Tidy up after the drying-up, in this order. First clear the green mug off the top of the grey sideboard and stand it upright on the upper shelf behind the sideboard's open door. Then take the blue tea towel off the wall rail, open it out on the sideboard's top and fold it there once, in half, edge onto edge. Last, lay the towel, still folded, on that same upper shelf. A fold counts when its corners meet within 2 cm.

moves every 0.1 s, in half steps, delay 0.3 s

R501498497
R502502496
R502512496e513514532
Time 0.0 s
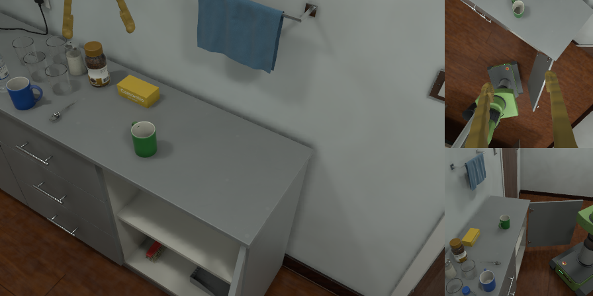C546 R444613437500600500597500523096e393595313

R501524497e513530532
R501536497e513542532
R502546496e511544529
R502550496e510544527
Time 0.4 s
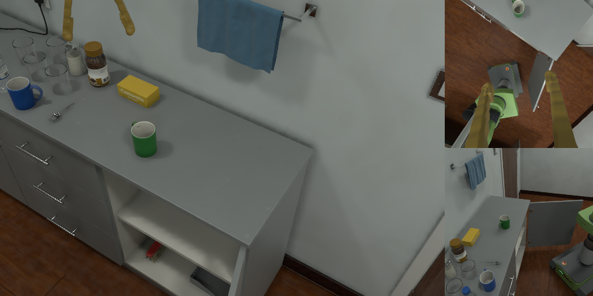C546 R444615437500600500597500523096e393595313

R502548496e511544529
R501544497e512544530
R502540496e512544530
R503540498e513544532
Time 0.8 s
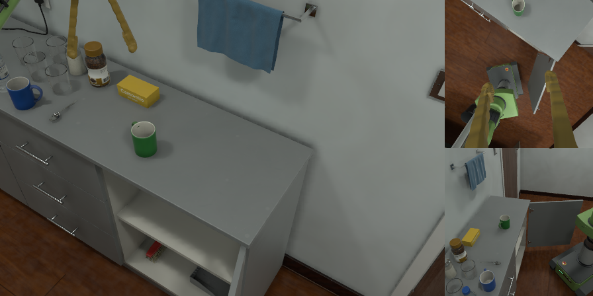C546 R444625437500600500597500523096e393604312

R502542499e512544530
R501540497e512544530
R501538497e512544530
R502540496e512544530
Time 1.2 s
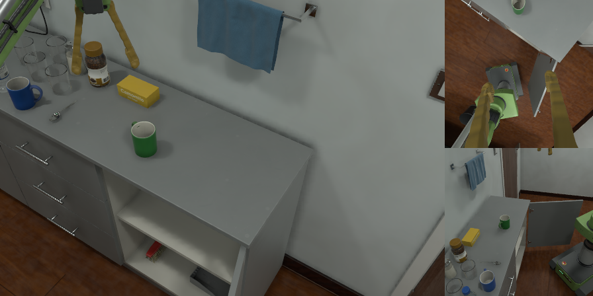C546 R444634437500600500597500523096e393613312

R502540496e512544530
R502540496e511544529
R501538497e512544530
R501532497e513544532
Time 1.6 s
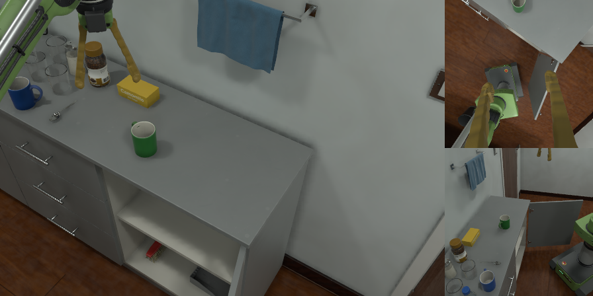C546 R444643437500600500597500523096e393622312

R501518497e514534534
R502506496
hold
hold
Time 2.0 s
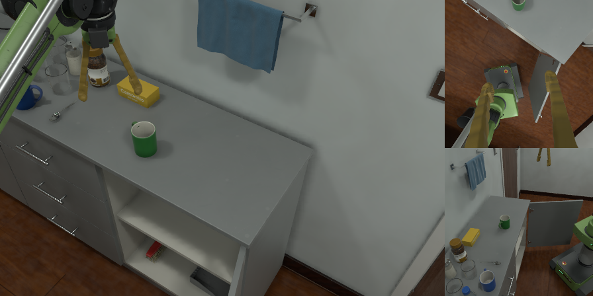C546 R444651437500600500597500523096e393631313

hold
hold
R503514512504502500500
R503532531507502500500
R505554553513504502500
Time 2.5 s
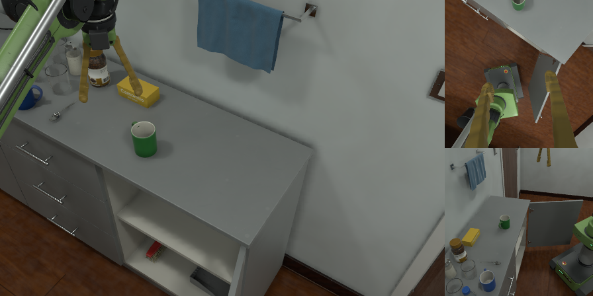C546 R444651437500600500597500523096e393633313

R506572570518506503500
R505586580523508502500
R503592585524508501500
R502596586527508502500
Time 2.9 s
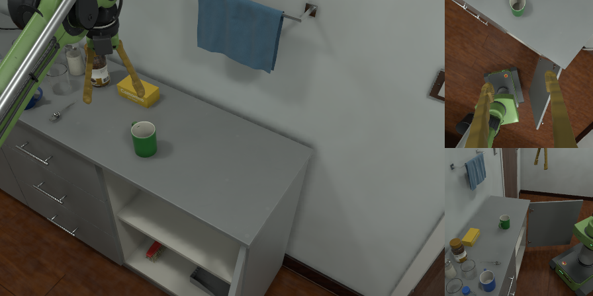C546 R445658443500600505598499521096e393633314

R502600583527510502500
R499602578529510501500
R498604577531510500500
R497606570532510502500
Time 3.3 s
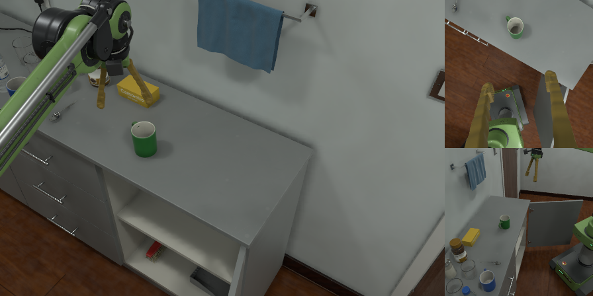C546 R445677461499598521599498515096e394633314

R496610566533510503500
R491612557535512504500
R488614550537512503500
R486610535539512502500
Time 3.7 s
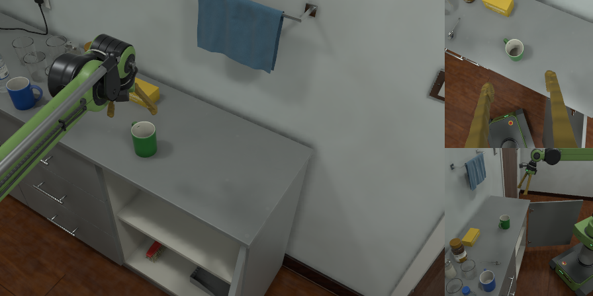C546 R445700478501591540600496507096e394633315

R485602521537512503500
R485576507530510503500
R491552501520508502500
R495524496510504501500
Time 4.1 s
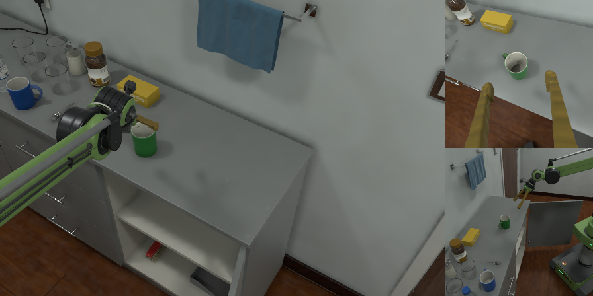C546 R442724489503578562600498498096e394633317

hold
R501498497
hold
hold
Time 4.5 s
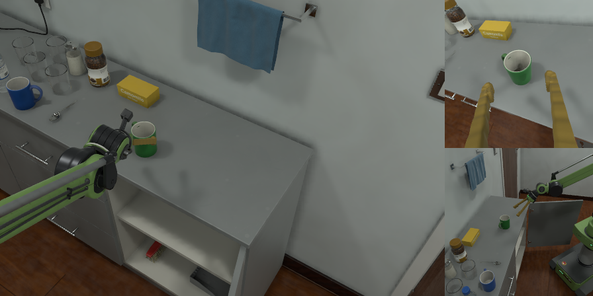C546 R440736490506567574600500492096e395633318

hold
hold
R501496497
hold
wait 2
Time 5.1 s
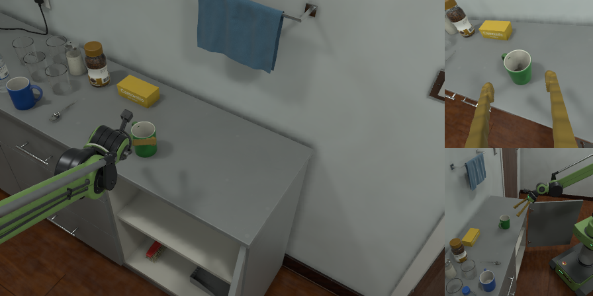C546 R440736490506567574600500492096e395633318

R504512507
R507528519
R508542532
R506548536
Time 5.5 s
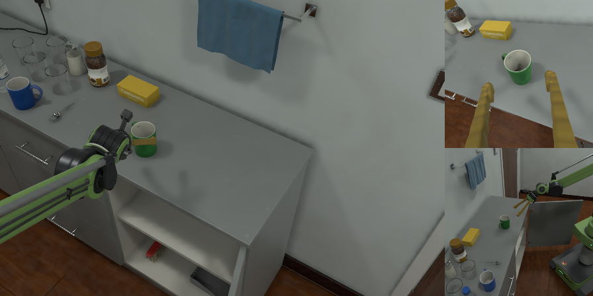C546 R440736490506567574600500492096e395633318

R506546536
R504538533
R505530530
R506528532500500500500
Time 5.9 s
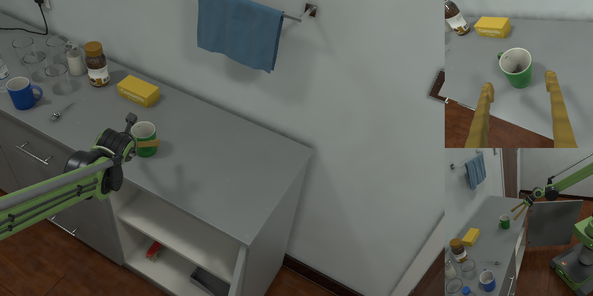C546 R441746497506567574600500492096e398634328

R505528530
R505528530
R504524528
R503520524
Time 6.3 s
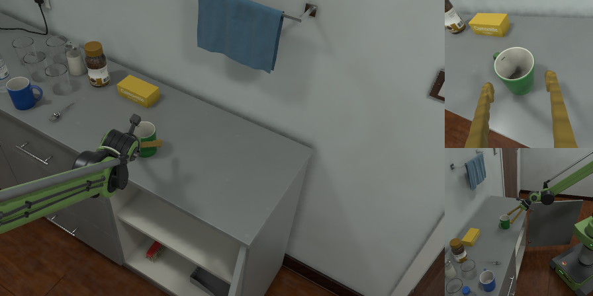C546 R442753504506567574600500492096e401636338

R501510513
R502502503
hold
hold
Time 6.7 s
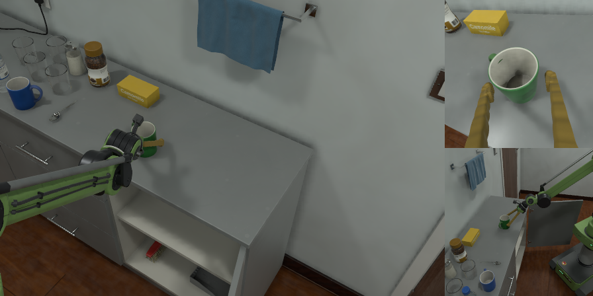C546 R442758510506567574600500492096e404639347

R501498497500500500468
hold
hold
hold
hold
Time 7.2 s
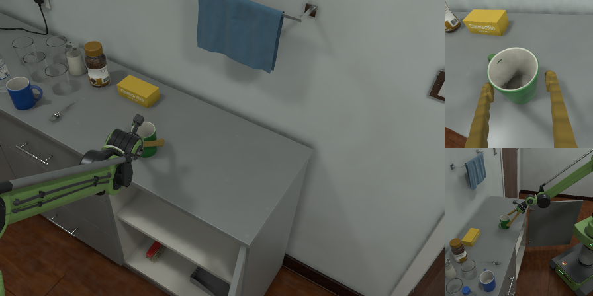C546 R443759510506567574600500492096e404639348

hold
hold
hold
hold
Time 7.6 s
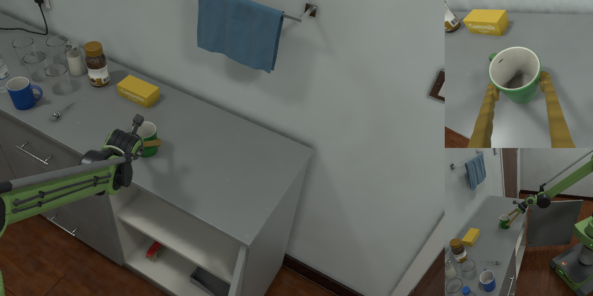C546 R442758510506567574600500492076e404639348

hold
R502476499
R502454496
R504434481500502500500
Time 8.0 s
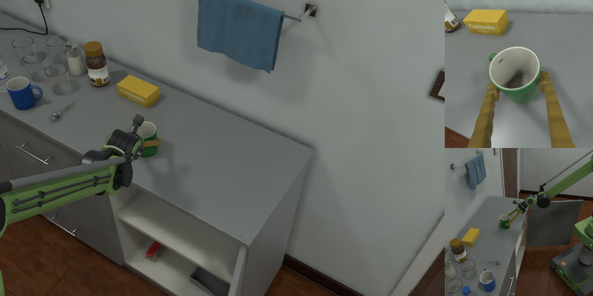C546 R442758510506567574600500492075e404639348

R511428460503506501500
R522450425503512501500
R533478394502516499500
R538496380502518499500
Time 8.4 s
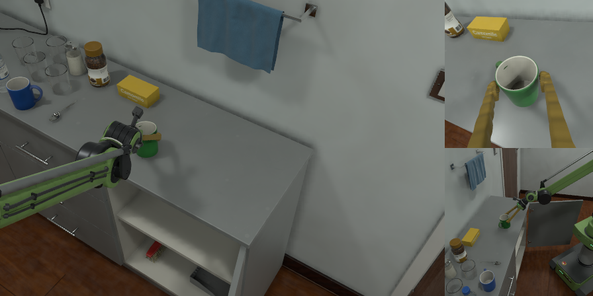C546 R443749508507568573600500490077e402637342

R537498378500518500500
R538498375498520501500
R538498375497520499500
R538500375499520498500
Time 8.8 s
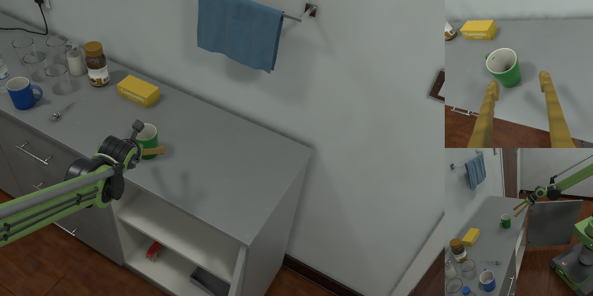C546 R450744487515566574598500480076e397634324

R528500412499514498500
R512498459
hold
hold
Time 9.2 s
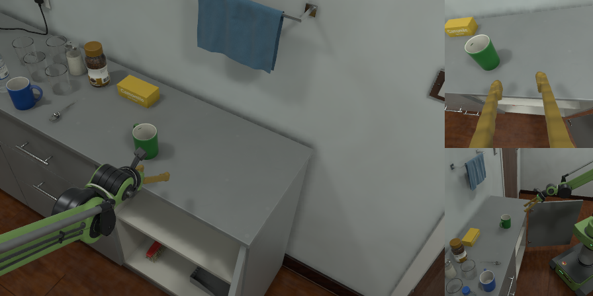C546 R457745461524566571594500467064e389633305

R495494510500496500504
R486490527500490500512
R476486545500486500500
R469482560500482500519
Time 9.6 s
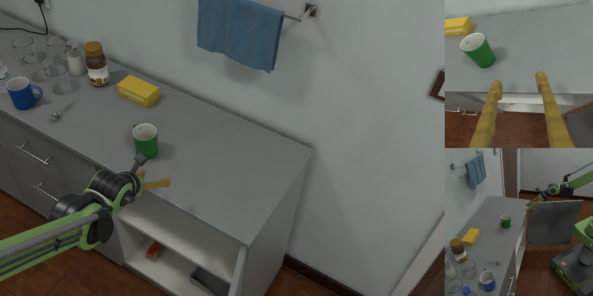C546 R457744460525567570594500466064e388633302

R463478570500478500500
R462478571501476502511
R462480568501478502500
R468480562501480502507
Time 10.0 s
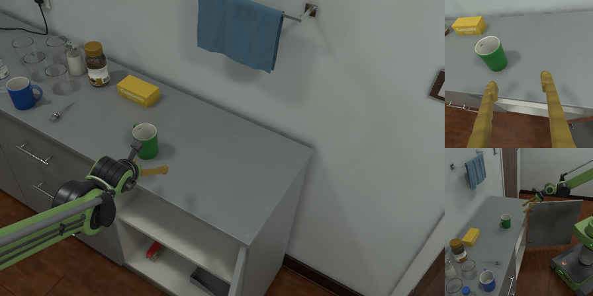C546 R452742471518567572597500476084e390633306

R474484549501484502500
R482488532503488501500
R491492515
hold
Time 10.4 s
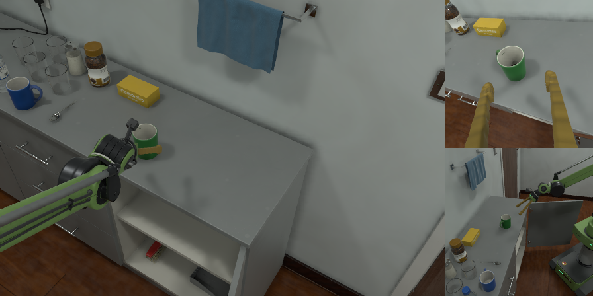C546 R444738485507567574600500491096e394633315

hold
hold
R504512507
R503528517
R504542528
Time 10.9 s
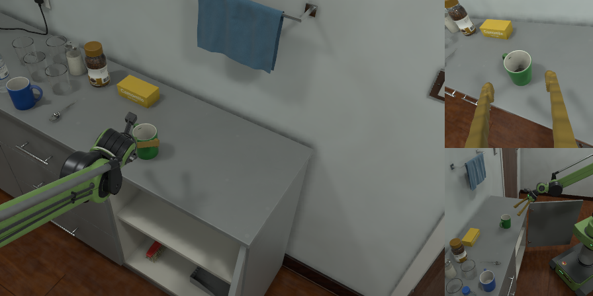C546 R442737488504567575600500495096e395633318

R503546531
R505544535
R505534530
R504528528
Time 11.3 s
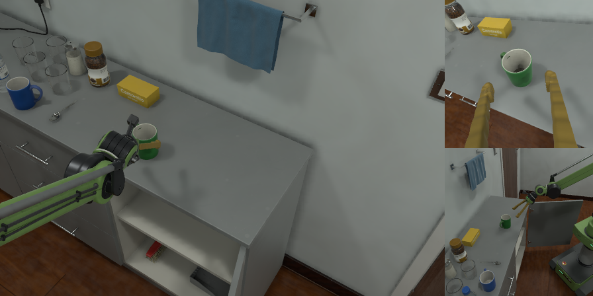C546 R443742492504566575600500495096e397634324

R502528529
R503528531
R505526530
R502524527
